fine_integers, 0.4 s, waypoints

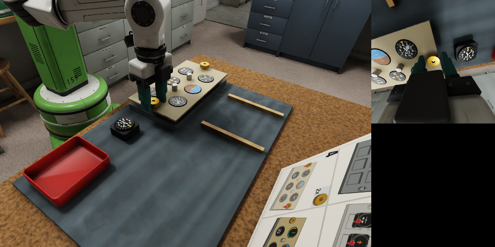R 732 -279 63, 0 0 -100, -15 -99 0, 44. Camera 1037 -670 421, -35 66 -66, 87 50 4
73182,-27867,6312,31311,-2405,-37,4442

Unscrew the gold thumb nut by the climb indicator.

73120,-27841,6342,30978,-5124,-57,4042
